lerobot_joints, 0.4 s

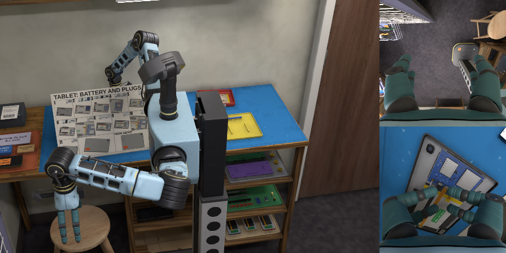R joints -2 125 -59 94 -37 41 17, 241 -633 879, 0 -1 -100, -52 86 0, 14, tips 19 -15 109, 19 15 109, -19 15 109, -19 -15 109. L joints -1 120 20 96 123 -103 106, 387 409 1190, 0 0 -100, 0 -100 0, 112, tips 19 66 131, 19 -66 131, -19 -66 131, -19 66 131. Torso joints 690. Base. Camera 207 1409 2227, -13 -80 -59, -99 16 1
{"right_j1.pos": -2.3, "right_j2.pos": 125.1, "right_j3.pos": -58.8, "right_j4.pos": 93.6, "right_j5.pos": -36.7, "right_j6.pos": 40.7, "right_j7.pos": 17.1, "right_grip.pos": 12, "right_thumb_x.pos": 18.5, "right_thumb_y.pos": -15.4, "right_thumb_z.pos": 109.4, "right_index_x.pos": 18.6, "right_index_y.pos": 14.6, "right_index_z.pos": 108.8, "right_middle_x.pos": -18.6, "right_middle_y.pos": 14.9, "right_middle_z.pos": 109.1, "right_ring_x.pos": -18.6, "right_ring_y.pos": -15.1, "right_ring_z.pos": 109.0, "left_j1.pos": -0.8, "left_j2.pos": 120.4, "left_j3.pos": 20.4, "left_j4.pos": 96.2, "left_j5.pos": 123.4, "left_j6.pos": -103.4, "left_j7.pos": 106.0, "left_grip.pos": 100, "left_thumb_x.pos": 18.6, "left_thumb_y.pos": 66.1, "left_thumb_z.pos": 131.1, "left_index_x.pos": 18.6, "left_index_y.pos": -66.1, "left_index_z.pos": 131.0, "left_middle_x.pos": -18.6, "left_middle_y.pos": -66.1, "left_middle_z.pos": 131.0, "left_ring_x.pos": -18.6, "left_ring_y.pos": 66.1, "left_ring_z.pos": 131.0, "t1.pos": 689.7, "forward.pos": 0.0, "left.pos": 0.0, "turn_left.pos": 0.0}

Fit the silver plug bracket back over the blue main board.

{"right_j1.pos": 6.8, "right_j2.pos": 128.1, "right_j3.pos": -68.5, "right_j4.pos": 101.1, "right_j5.pos": -40.0, "right_j6.pos": 37.9, "right_j7.pos": -0.8, "right_grip.pos": 12, "right_thumb_x.pos": 18.5, "right_thumb_y.pos": -15.5, "right_thumb_z.pos": 109.3, "right_index_x.pos": 18.6, "right_index_y.pos": 14.7, "right_index_z.pos": 108.7, "right_middle_x.pos": -18.6, "right_middle_y.pos": 15.0, "right_middle_z.pos": 109.1, "right_ring_x.pos": -18.6, "right_ring_y.pos": -15.2, "right_ring_z.pos": 108.9, "left_j1.pos": -0.8, "left_j2.pos": 120.4, "left_j3.pos": 20.4, "left_j4.pos": 96.2, "left_j5.pos": 123.4, "left_j6.pos": -103.4, "left_j7.pos": 106.0, "left_grip.pos": 100, "left_thumb_x.pos": 18.6, "left_thumb_y.pos": 66.1, "left_thumb_z.pos": 131.1, "left_index_x.pos": 18.6, "left_index_y.pos": -66.1, "left_index_z.pos": 131.0, "left_middle_x.pos": -18.6, "left_middle_y.pos": -66.1, "left_middle_z.pos": 131.0, "left_ring_x.pos": -18.6, "left_ring_y.pos": 66.1, "left_ring_z.pos": 131.0, "t1.pos": 689.7, "forward.pos": 0.1, "left.pos": -0.2, "turn_left.pos": 0.0}
